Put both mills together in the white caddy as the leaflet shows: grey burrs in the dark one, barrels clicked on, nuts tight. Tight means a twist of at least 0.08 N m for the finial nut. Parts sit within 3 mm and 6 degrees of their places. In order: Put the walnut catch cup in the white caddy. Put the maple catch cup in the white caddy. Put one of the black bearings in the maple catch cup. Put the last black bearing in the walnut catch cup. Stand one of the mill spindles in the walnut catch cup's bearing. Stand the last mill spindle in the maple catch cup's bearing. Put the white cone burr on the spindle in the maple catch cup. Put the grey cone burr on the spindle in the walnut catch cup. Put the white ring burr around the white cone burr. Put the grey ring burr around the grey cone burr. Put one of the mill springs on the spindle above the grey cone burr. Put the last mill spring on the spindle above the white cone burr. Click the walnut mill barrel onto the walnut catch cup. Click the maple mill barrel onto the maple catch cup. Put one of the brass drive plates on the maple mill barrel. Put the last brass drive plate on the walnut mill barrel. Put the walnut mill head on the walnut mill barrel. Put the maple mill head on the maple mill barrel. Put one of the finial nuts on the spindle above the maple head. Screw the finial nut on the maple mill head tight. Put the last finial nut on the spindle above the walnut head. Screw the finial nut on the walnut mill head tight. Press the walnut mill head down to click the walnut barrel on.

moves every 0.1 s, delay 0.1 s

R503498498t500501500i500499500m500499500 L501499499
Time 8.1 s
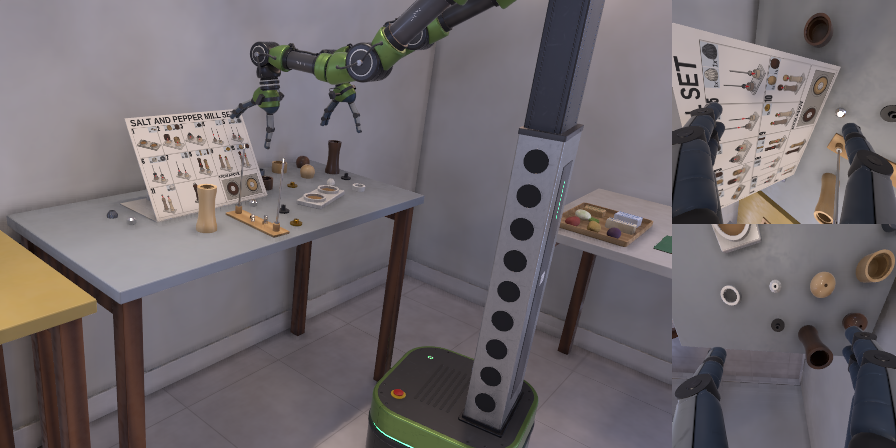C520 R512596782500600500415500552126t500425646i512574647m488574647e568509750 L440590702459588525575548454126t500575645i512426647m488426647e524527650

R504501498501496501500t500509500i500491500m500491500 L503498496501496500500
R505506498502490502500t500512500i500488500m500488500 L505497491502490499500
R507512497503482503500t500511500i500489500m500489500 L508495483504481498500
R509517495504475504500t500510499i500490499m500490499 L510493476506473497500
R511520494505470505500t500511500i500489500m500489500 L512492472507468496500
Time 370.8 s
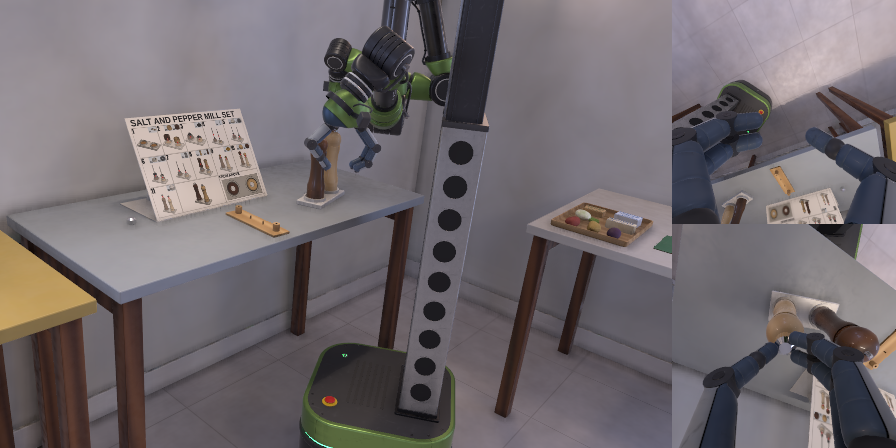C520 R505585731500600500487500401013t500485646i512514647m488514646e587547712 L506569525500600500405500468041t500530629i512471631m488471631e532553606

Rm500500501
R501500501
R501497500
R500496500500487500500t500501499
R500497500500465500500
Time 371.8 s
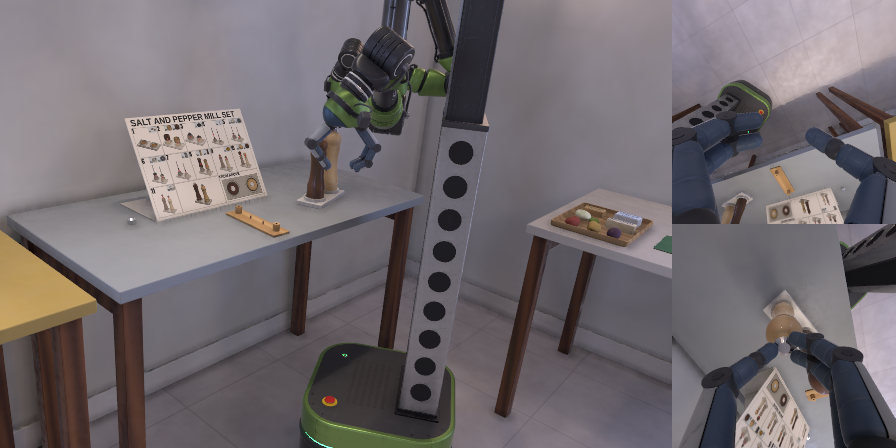C520 R505584730502600500561498421012t500485645i512514647m488514646e598542709 L507569525500600500405500468041t500530629i512471631m488471631e532553606

R498503501500463502500
R498505501500487502500
R500505501500516501500
R501503501500538501500
R501502501500555501500i500501500
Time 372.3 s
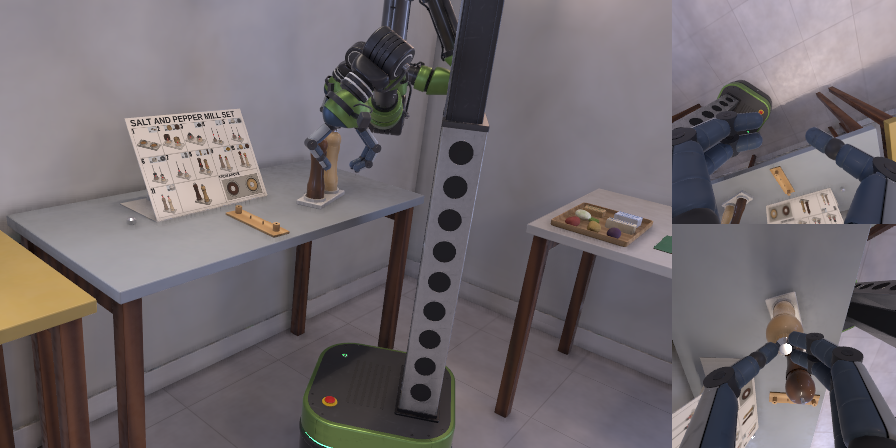C520 R505585730501600500581499441012t500485646i512513646m488514646e602538701 L506569524500600501405500468041t500530629i512471631m488471631e532553606

R500501502500564501500t500500499
R500501502501569500500
R500501502501570500500m500499500
R499499501501554500500
R499496501
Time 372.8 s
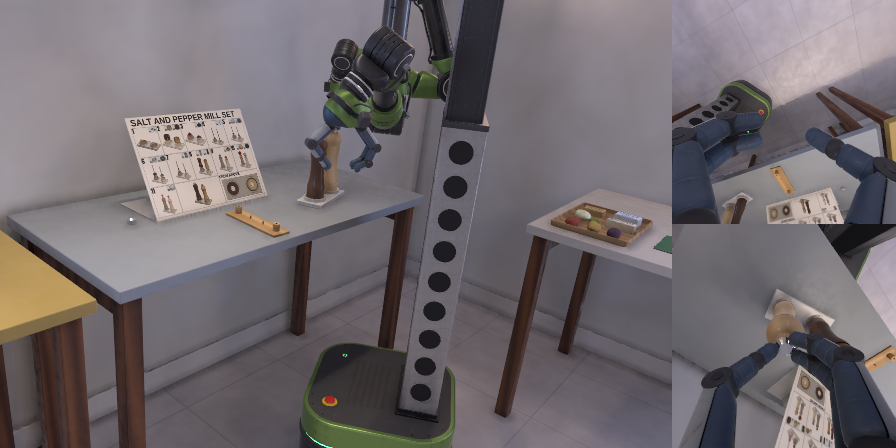C520 R505585730500600499506499400013t500485645i512514646m488515646e593544712 L506569525500600500405500468041t500530629i512471631m488471631e532553606

R500496501501496499500
R500497501500465499500
R501498501500443499500
R501499500500434500500
R500499500500434501500
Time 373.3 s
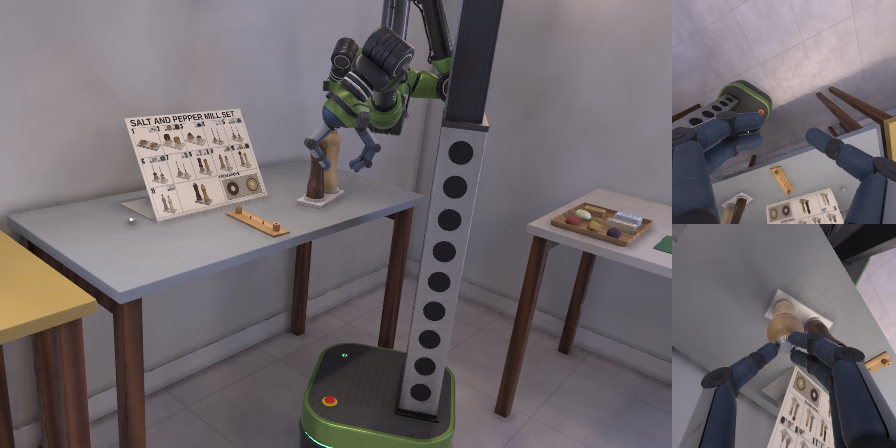C520 R505584731502600499530499405013t500485645i512514647m488514646e593544711 L506569525500600500405500468041t500530629i512471631m488471631e532553606

R499500500500437502500
R498500500500448502500
R498503501500467503500
R499504501500493502500
R500504501500521501500
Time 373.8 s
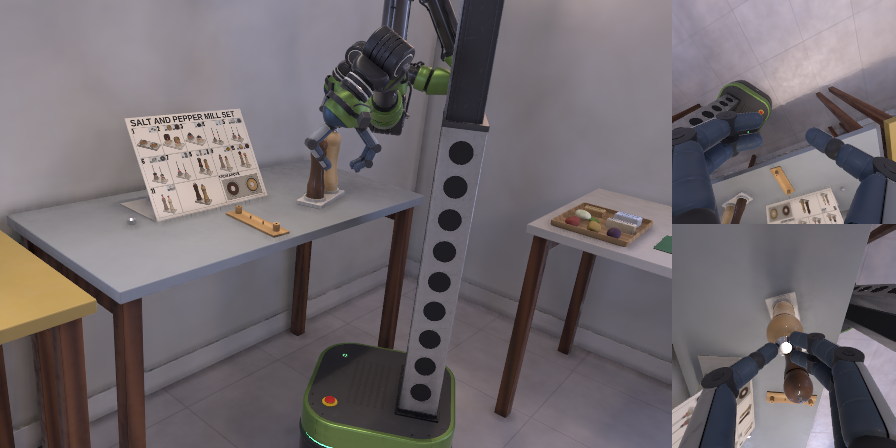C520 R505585730501600500586499450013t500485645i512514647m488514646e602538700 L507569525500600500405500468041t500530629i512471631m488471631e532553606

R501502501500542500500
R500501502500557500500t500500501
R500501502501565501500i500499500
R500501502501570500500
R500500502502568500500
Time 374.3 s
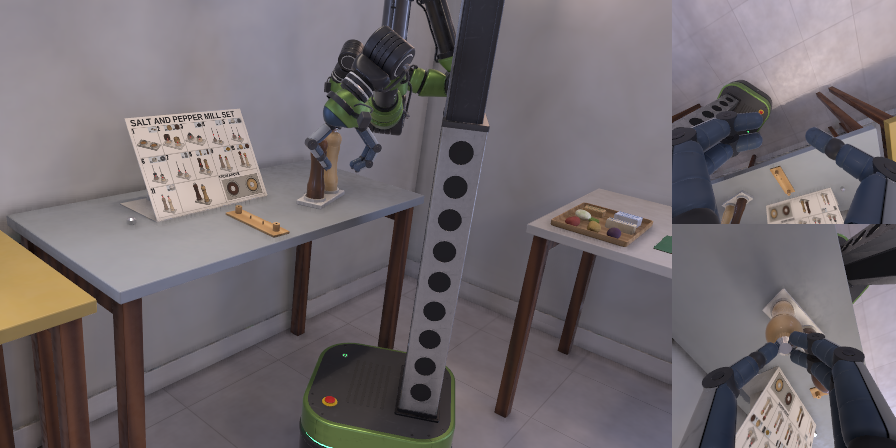C520 R505585730500600499539499408013t500485646i512514646m488514646e598542709 L507569525500600500405500468041t500530629i512471631m488471631e532553606

R500498501501550500500
R500496501501524499500m500500501
R500496500501489499500
R500497500500460499500
R501499500500441500500m500500499
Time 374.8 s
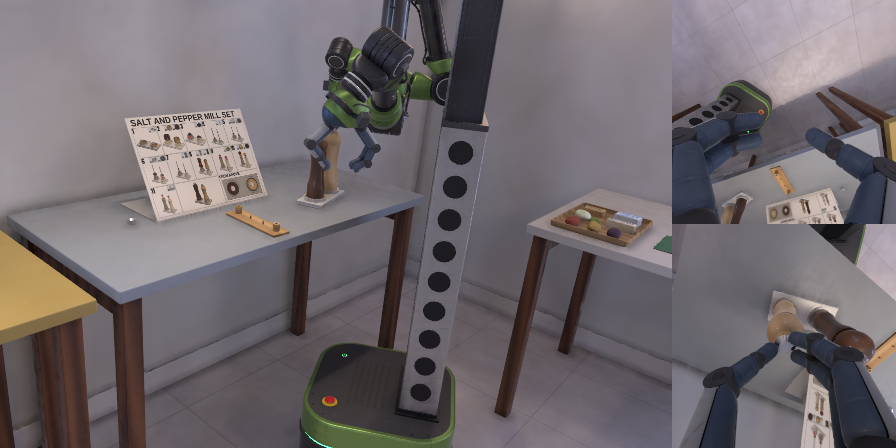C520 R505584731500600500499500400013t500485646i512514647m488514647e588546712 L506569525500600500405500468041t500530629i512471631m488471631e532553606

R500499500500433500500m500500499
R500499500500434501500
R499499500500437502500
R499501501500452502500
R498504501500472503500
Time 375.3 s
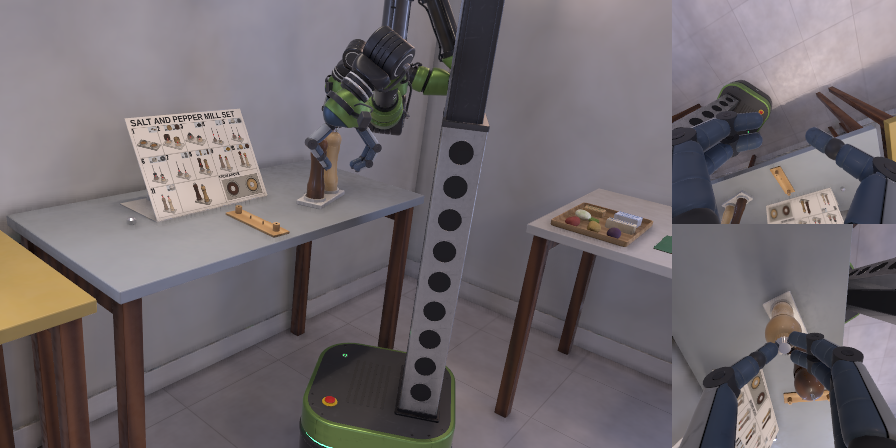C520 R505584730502600500578498438012t500485646i512514647m488514646e601540705 L507569525500600500405500468041t500530629i512471631m488471631e532553606

R499505501500499502500
R501504501500526501500
R501502501500546500500
R501501502500559500500i500501500
R500501502501567501500t500500499
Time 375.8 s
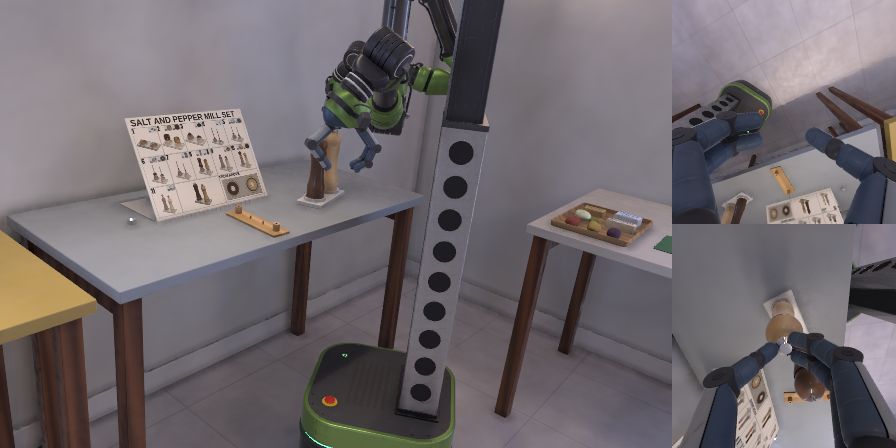C520 R505585730501600500567499426012t500485646i512513646m488514646e602539704 L507569525500600501405500468041t500530629i512471631m488471631e532553606

R500501502501570500500
R499501501501565500500
R499501501501545500500
hold
R501500501501509499500i500501501m500499501
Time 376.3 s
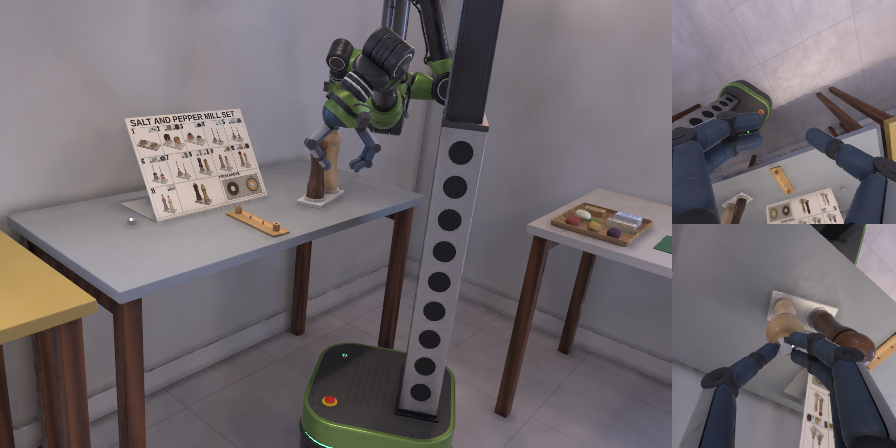C520 R505585730500600500491500400013t500484645i512514646m488514646e589546712 L506569525500600500405500468041t500530629i512471631m488471631e532553606

hold
Rt500501501
R500501501
hold
R500499501t500501500i500499500
R501497500500500500500t500501500
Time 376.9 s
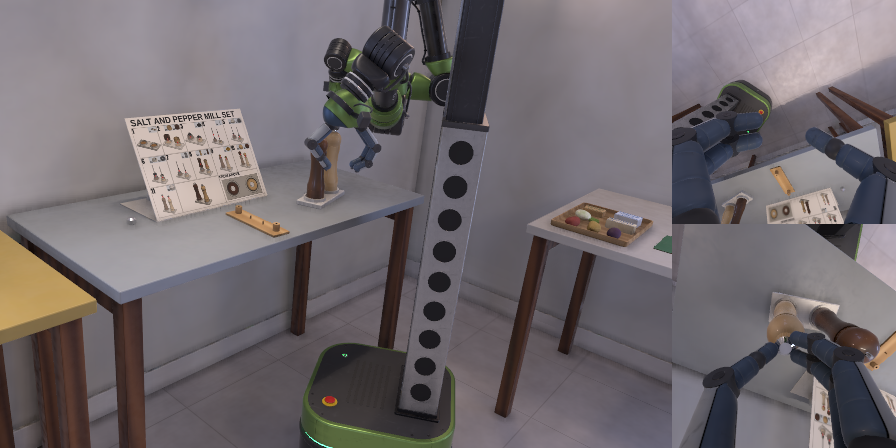C520 R505585730500600500487500401013t500485646i512515647m488514647e587547712 L506569525500600500405500468041t500530629i512471631m488471631e532553606

R500496500500485500500
R500497500500463500500m500499499
R500499501500444500500m500500499
R500500500499434500500
R500499500499433501500t500499500
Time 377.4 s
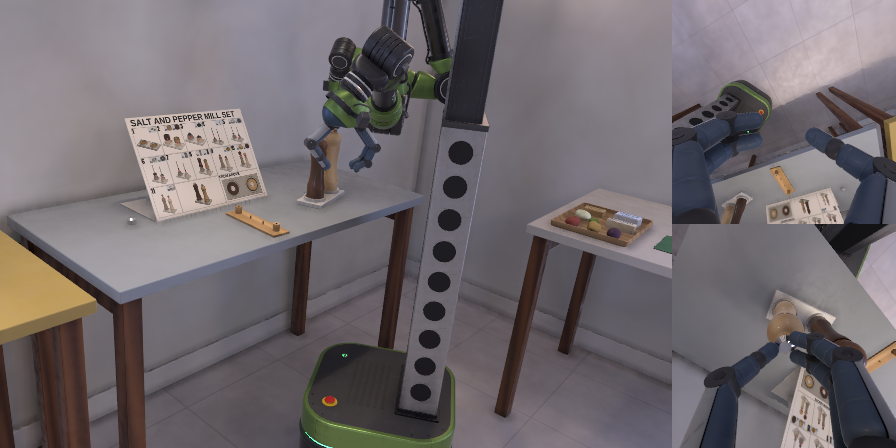C520 R505584730501600500519500402011t500485646i512514647m488513647e592544712 L506569525500600500405500468041t500530629i512471631m488471631e532553606

R500499499499435502500
R499500500500446503500
R498503501501466503500
R498505501501492502500
R500504501500521501500
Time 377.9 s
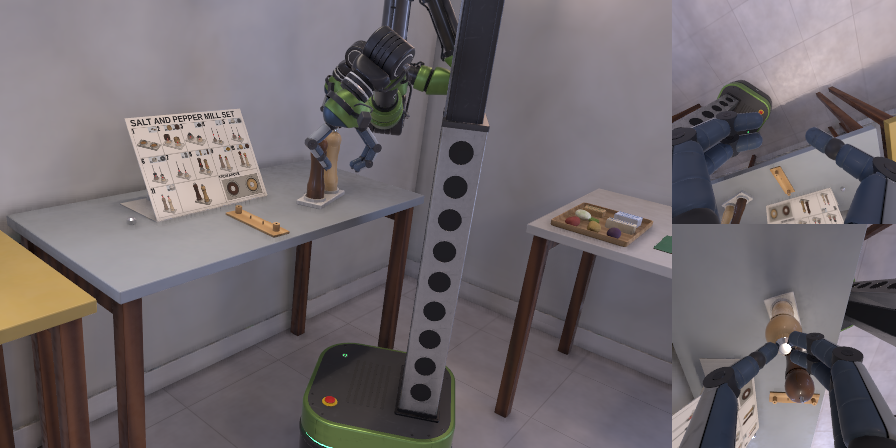C520 R505584730501600500585499448013t500485646i512514647m488514646e602538700 L507569525500600500405500468041t500530629i512471631m488471631e532553606

R501503501500542500500
R501502502500557500500t500501499
R500501502500566501500
R500501502501570501500
R500500502501568500500i500500499
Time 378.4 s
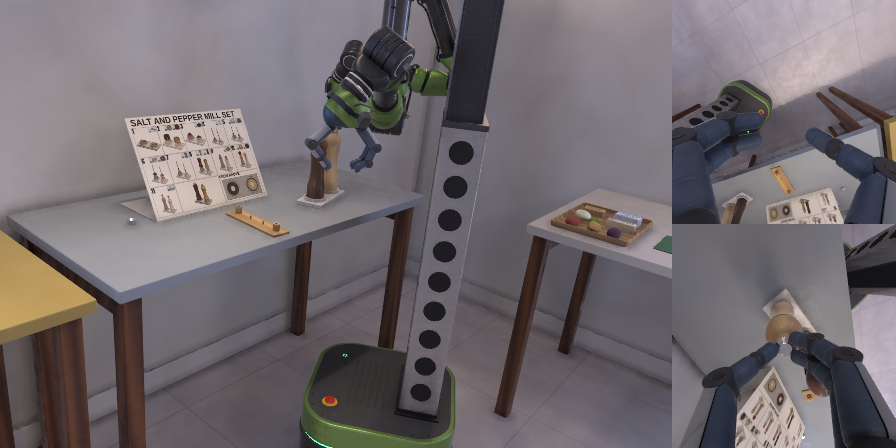C520 R505585730501600499548499412013t500485645i512514647m488514646e598541709 L507569525500600500405500468041t500530629i512471631m488471631e532553606

R500498501501549499500
R500496501501524499500
R500496501501489499500m500500501
R500497500500460500500
R501499500500441500500
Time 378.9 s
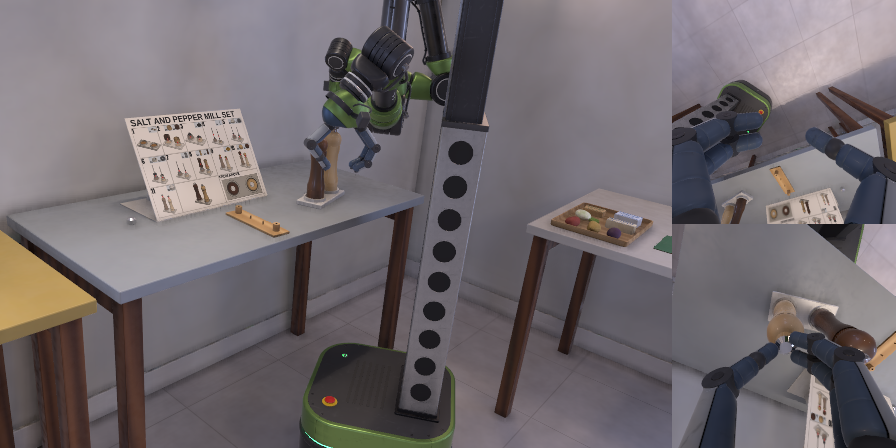C520 R505584730500600500494500400012t500485645i512514646m488514646e588546712 L506569525500600500405500468041t500530629i512471631m488471631e532553606

R501499500500434500500t500500501i500500501
R500499500500434501500m500500499
R499499500500438501500
R498501501500452502500
R498504501500471503500
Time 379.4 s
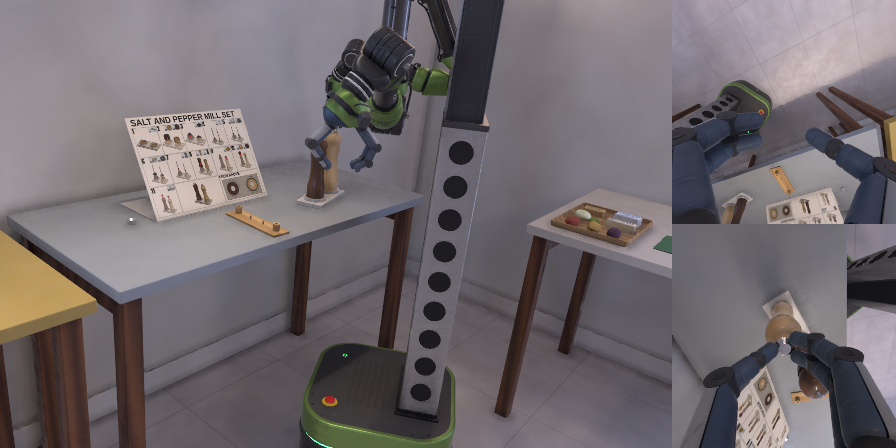C520 R505584730502600499573498431012t500485646i512515647m488514647e601540705 L507569525500600500405500468041t500530629i512471631m488471631e532553606

R499505501500499502500
R500504501500526501500
R501502501500546500500
R500501502500559500500t500500499m500499500
R500501503501567501500i500499499
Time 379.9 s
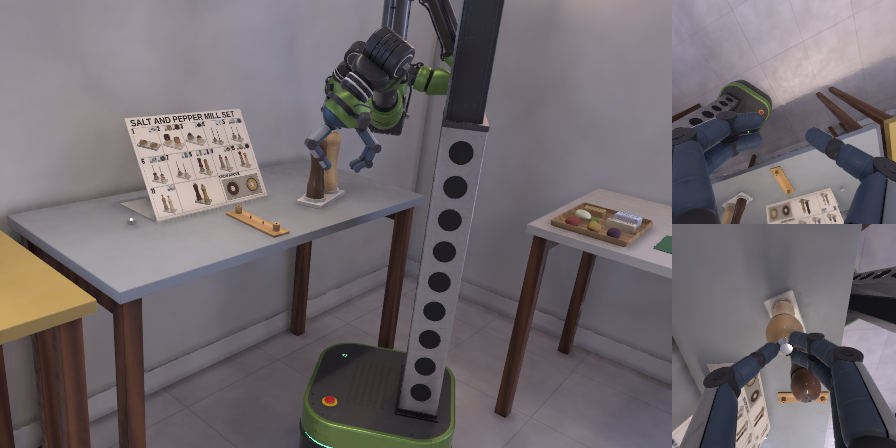C520 R505585730501600500573499432013t500485646i512514647m488515646e602539704 L507569524500600501405500468041t500530629i512471631m488471631e532553606

R500501502501570500500
R500500501502565500500
R500500501502545500500
Rt500501500m500498500
R500500501500509499500
